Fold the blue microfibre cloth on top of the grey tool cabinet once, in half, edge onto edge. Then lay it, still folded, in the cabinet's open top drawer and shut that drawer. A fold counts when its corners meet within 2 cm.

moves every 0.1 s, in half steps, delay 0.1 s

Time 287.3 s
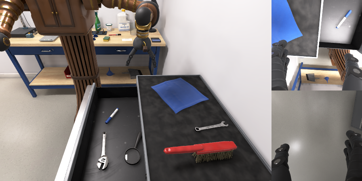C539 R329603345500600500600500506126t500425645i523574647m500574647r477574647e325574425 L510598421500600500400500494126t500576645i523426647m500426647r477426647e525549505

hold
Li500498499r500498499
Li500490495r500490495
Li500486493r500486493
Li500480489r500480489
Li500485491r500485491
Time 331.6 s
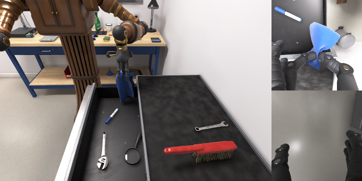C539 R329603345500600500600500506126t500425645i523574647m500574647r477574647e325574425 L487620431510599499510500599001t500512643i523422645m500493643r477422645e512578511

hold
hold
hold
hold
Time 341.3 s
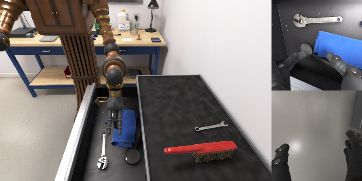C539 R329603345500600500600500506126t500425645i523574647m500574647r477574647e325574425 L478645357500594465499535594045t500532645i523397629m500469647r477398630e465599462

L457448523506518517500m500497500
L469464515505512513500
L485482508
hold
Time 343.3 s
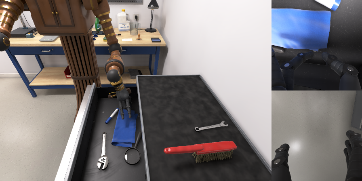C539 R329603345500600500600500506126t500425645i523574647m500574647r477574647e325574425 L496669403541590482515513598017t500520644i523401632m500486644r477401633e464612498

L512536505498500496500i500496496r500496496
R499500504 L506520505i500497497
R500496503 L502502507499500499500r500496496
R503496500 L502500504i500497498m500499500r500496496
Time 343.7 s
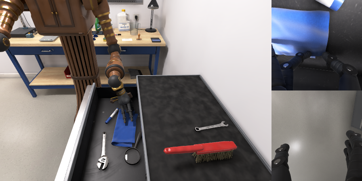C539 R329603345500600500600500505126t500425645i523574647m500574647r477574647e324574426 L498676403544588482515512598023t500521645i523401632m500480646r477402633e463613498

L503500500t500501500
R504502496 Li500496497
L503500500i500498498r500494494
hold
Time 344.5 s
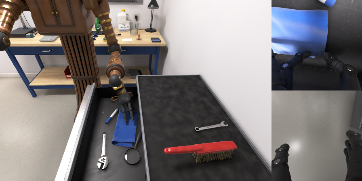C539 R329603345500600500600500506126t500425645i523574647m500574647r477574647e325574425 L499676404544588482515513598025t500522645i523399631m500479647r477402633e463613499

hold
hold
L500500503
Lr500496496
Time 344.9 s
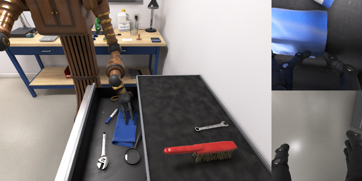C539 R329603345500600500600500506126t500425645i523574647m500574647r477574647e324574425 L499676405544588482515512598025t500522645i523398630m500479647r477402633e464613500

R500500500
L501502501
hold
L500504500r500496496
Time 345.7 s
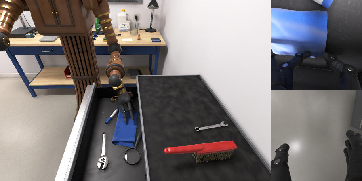C539 R329603345500600500600500506126t500425645i523574647m500574647r477574647e324574425 L499677405544588482515512598025t500522645i523398630m500479647r477402633e464613500

L498506490t500485495i500502502m500522491r500499499
L498504490t500478490i500505504m500532483r500503503
L498502490t500479491i500507506m500527485r500505504
L500502492t500485494i500507506m500518491r500506504
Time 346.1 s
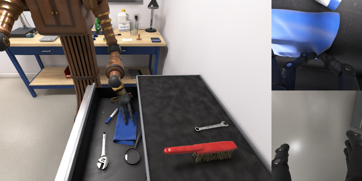C539 R329603345500600500600500506126t500425645i523574647m500574647r477574647e324574425 L498677403544588483515512598001t500513642i523401632m500494641r477403634e463613498

L500502494t500491498i500506505m500510497r500506504
Lt500494498i500506504m500507498r500506504
R501500499 L500504497t500491497m500512496r500507504
L501506499t500488495i500502502m500516493
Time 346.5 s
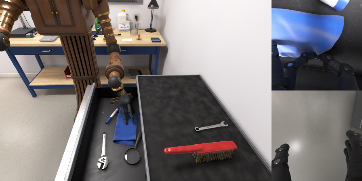C539 R329603345500600500600500506126t500425645i523574647m500574647r477574647e325574425 L498677402544588482515512598001t500512643i523409639m500493643r477410639e463613497

Lt500485494i500504502m500519491r500505503
Lt500483492i500503502m500522488r500505502
R503500500 L501508501t500480490i500500499m500525485r500504502
hold
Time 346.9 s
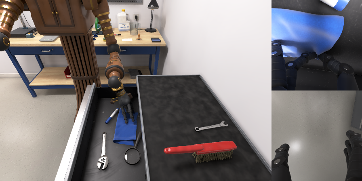C539 R329603345500600500600500506126t500425645i523574647m500574647r477574647e325574425 L498677402544588482515512598001t500512643i523415643m500494643r477417643e462613497

Lr500504501
L501498499r500503501
L500488494
L501478490500498497500
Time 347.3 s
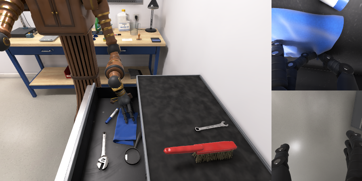C539 R329603345500600500600500506126t500425645i523574647m500574647r477574647e325574425 L498677402544588482515512598000t500512643i523415643m500494643r477422645e463613497

L502468486498500496500t500486494i500496498m500518491r500501501
R499498501 L505462480498502493500t500492497i500497498m500509497r500503501
L509464476497502492500t500493497i500497498m500508497r500502501
L509470478497502492500t500492497i500498499m500509496
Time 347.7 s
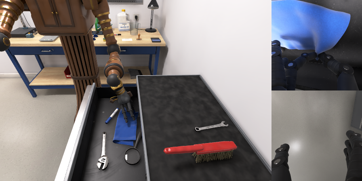C539 R329603345500600500600500506126t500425645i523574647m500574647r477574647e325574425 L499670398547586481516513598001t500512643i523414642m500493643r477424646e462612495

L507484487497502494500i500501500r500499500
Li500501500
R499498501
Li500503502m500510496
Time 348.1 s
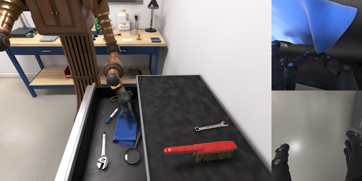C539 R329603345500600500600500506126t500425645i523574647m500574647r477574647e325574425 L500667396550584479517514598001t500512644i523414642m500493643r477423646e462612493

L499498501i500505503
Li500504502
L501502501496500499500i500501500
L506506503491502498500t500491497i500501500
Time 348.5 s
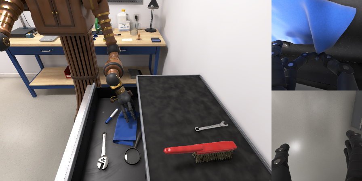C539 R329603345500600500600500506126t500425645i523574647m500574647r477574647e325574425 L500667396550584479517514597001t500512644i523418644m500493644r477423646e462612493

L510510504489502498500i500502501r500499499
L511512502487500496500i500503501
L510518504490500496500i500503501
L509524502t500491496m500511495
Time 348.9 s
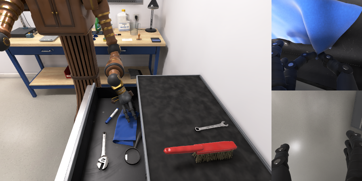C539 R329603345500600500600500506126t500425645i523574647m500574647r477574647e325574425 L502670396552581472518522596001t500512644i523421645m500493644r477423645e463612497

L510524501500502497500i500501500
L507522501503502497500
L503514506504500498500t500492497i500497499m500509497r500497499
L500506508t500497499i500487493m500503500r500487493
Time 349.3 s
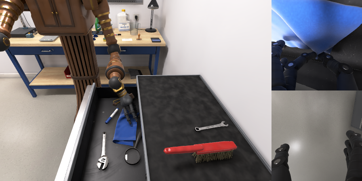C539 R329603345500600500600500506126t500425645i523574647m500574647r477574647e325574425 L504675397553580472519521596001t500512644i523422645m500493644r477422645e463613497

L500500511503500500500t500508501i500483490m500490502r500483490
L500498511503500500500t500507501i500481487r500480487
L499492507t500511501i500485489m500486502r500486489
L496482504501500501500t500506500i500492494m500493501
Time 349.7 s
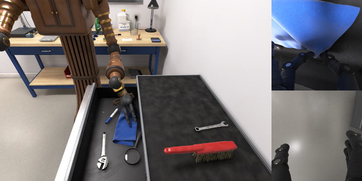C539 R329603345500600500600500506126t500425645i523574647m500574647r477574647e325574425 L504675399553580473519519596014t500517645i523403634m500485646r477402633e463613498

L487464496503498506500t500508500i500496497m500492501
L478448485502494510500t500503500m500498500r500496496
L470444464502490515500t500507500m500493500r500496496
R499498501 L464448439504484522500t500502500m500498500
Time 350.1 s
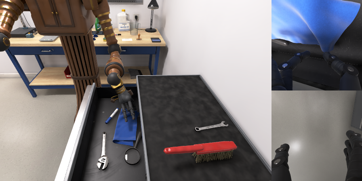C539 R329603345500600500600500506126t500425645i523574647m500574647r477574647e324574425 L500666396549583476516519597029t500524645i523397629m500478647r477401632e463612497

R500500500 L460454425504480525500t500507500m500493500
R503502497 L463460422504480525500t500502500m500499500
L469468436504484520500t500506500m500495500
L478474456502490515500r500496496
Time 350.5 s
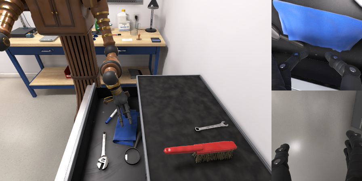C539 R329603345500600500600500506126t500425645i523574647m500574647r477574647e324574426 L492657381536592484499518598039t500529645i523397629m500473647r477401633e461608478

R500496503 L486484476502494510500
L494492492
R497498503 L496498499
Lr500496496
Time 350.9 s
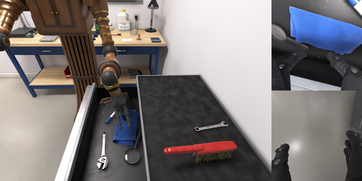C539 R329603345500600500600500506126t500425645i523574647m500574647r477574647e325574425 L489654376532594486494517598045t500533645i523397629m500470647r477402633e460605469

R500500500 Lt500499500m500502500
L507500490501502499500t500497499i500501501m500505499
L513500474503508497500t500493499i500503503m500510498r500498499
L521502454506512497500t500498500i500501500m500502500r500495496
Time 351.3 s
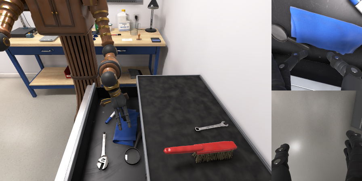C539 R329603345500600500600500506126t500425645i523574647m500574647r477574647e325574425 L490655374532594486495516599041t500531645i523398629m500472646r477402633e460604468

L526504440508516494500t500492498i500501501m500511497r500497497
L528504434510516493500t500497500i500498498m500502501r500497497
L527504435508516494500t500496500
L523502445505514494500t500497501m500500502
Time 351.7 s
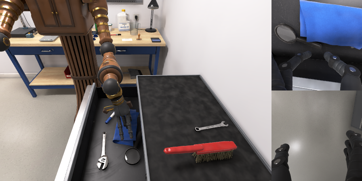C539 R329603345500600500600500506126t500425645i523574647m500574647r477574647e325574425 L496656361535593489507509599029t500526644i523398630m500480646r477399630e460595454

L518500460504512496500t500497501
L512500475503508497500t500498500i500498498m500505499
R500498503 Lt500493498i500500499m500512496r500504504
Lt500498500i500496496m500499500r500499500
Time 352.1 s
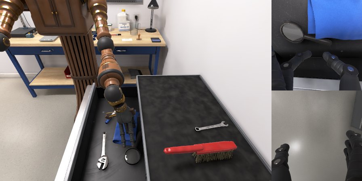C539 R329603345500600500600500506126t500425645i523574647m500574647r477574647e325574425 L500656354536593490514505599024t500523645i523400632m500482646r477398629e460583442

L497498500i500497498m500496501
L497500497i500498498
Li500496496
Li500497498
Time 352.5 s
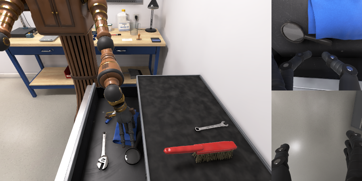C539 R329603345500600500600500506126t500425645i523574647m500574647r477574647e324574425 L500656354536592489515506599023t500521645i523400632m500480646r477398630e459582441

R500502503 L501502501
R502514504e500518500 L500516503e500516500
R503532503e501534501 L502532504e501536501
R503548500e501544501 L501546501i500499499e500540500
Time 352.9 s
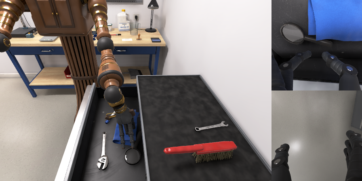C539 R329605345500600500600500506126t500425645i523574647m500574647r477574647e324575425 L500659354536592489514506599024t500521645i523398630m500480646r477399630e459583441

R500550497e501544501 L501548499e500534494
R500544500e500542500 L500544500e500536497
R499534501e500538500 L500536500e500540500
R500532503e501538499 L500532500e501542501
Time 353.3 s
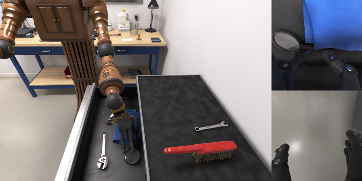C539 R329616344500600500600500506126t500425645i523574647m500574647r477574647e325584426 L500669354536593489514506599024t500521645i523399630m500480646r477399630e459592441

R500526503e500536497 L501526501e502546504
Re500520497 Le502530504
R500500500 L499500501
L500498503
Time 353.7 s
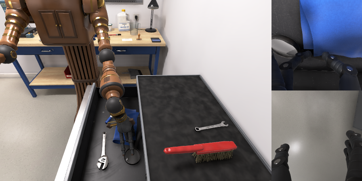C539 R329620345500600500600500506126t500425645i523574647m500574647r477574647e324591426 L500674353537592489515506599024t500521645i523399630m500480646r477399630e459600441

hold
hold
L506506500503500503500
R501500501 L507510501506500503500
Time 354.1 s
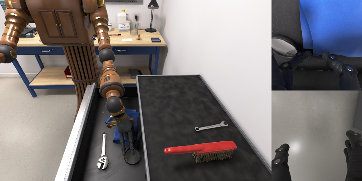C539 R329620345500600500600500506126t500425645i523574647m500574647r477574647e324591425 L500674354536593489514506599024t500521645i523399630m500480646r477399630e460600441

L504508501504500504500
L500508500502500504500t500497500i500499499m500503500r500499499
L500504503500500503500t500496499m500506498
L500500506t500497500m500503500
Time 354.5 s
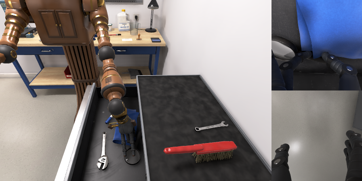C539 R329620345500600500600500506126t500425645i523574647m500574647r477574647e325591425 L501676354534594492514503599022t500520645i523399631m500481646r477399631e460595438

L502500507496500499500t500496500m500504500
L502500510491500498500t500494498i500499499m500509497r500499499
L500498511483500498500t500484494i500502502m500523490r500502502
R500498503 L503496514474498498500t500477489i500505504m500532481r500505504
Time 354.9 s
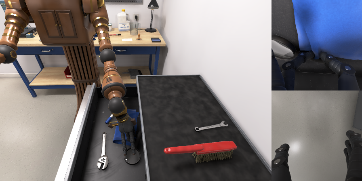C539 R329621344500600500600500506126t500425645i523574647m500574647r477574647e325591425 L501676355535593488514508599009t500515644i523400631m500489645r477400631e461601442

R500496503 L502496513472498498500i500507506m500526485r500507506
R497498500 L496498507473500497500t500481491i500507506m500526485r500507506
L496500502483500498500i500507505r500507505
hold
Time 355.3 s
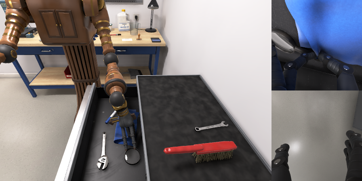C539 R329620345500600500600500506126t500425645i523574647m500574647r477574647e325591425 L501676357536588470514526595001t500511643i523407637m500493643r477407637e462614457

hold
L501500501t500481490m500527484
hold
hold
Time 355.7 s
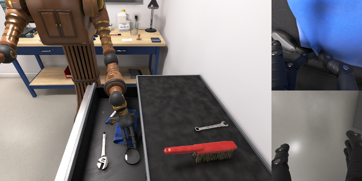C539 R329620345500600500600500506126t500425645i523574647m500574647r477574647e324591425 L501676357536588469514528595001t500511643i523414642m500493643r477414642e462615458

hold
L501500501i500497498r500497498
hold
hold
L496484499
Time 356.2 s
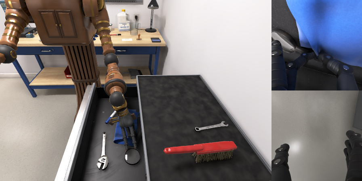C539 R329620345500600500600500506126t500425645i523574647m500574647r477574647e325591425 L501676357536588469513527595001t500511643i523414642m500493643r477414642e462615458

L491472498
R499498501 L490466496500502503500
L490468493500506506500
L493474490500506506500
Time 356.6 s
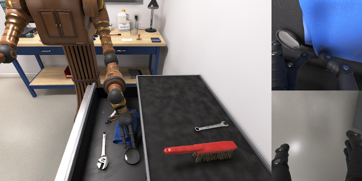C539 R329620345500600500600500506126t500425645i523574647m500574647r477574647e324591426 L499670356535588469514528595001t500511643i523414642m500493643r477414642e462615458

R503500500 L495482490502506507500
L495484487502506507500
L494484489502506507500
L491486492502508507500
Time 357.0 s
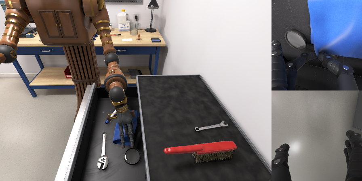C539 R329620345500600500600500506126t500425645i523574647m500574647r477574647e325591425 L498666353529590468518528595001t500511643i523414642m500493643r477414642e464613457

L493488493500506506500
L497492494500504503500
L497496497
hold
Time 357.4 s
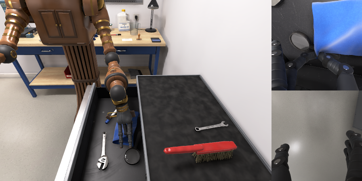C539 R329620345500600500600500506126t500425645i523574647m500574647r477574647e325591425 L497664352525591468520528594001t500511643i523414642m500493643r477414642e465611455

hold
hold
R499498501
L500498503
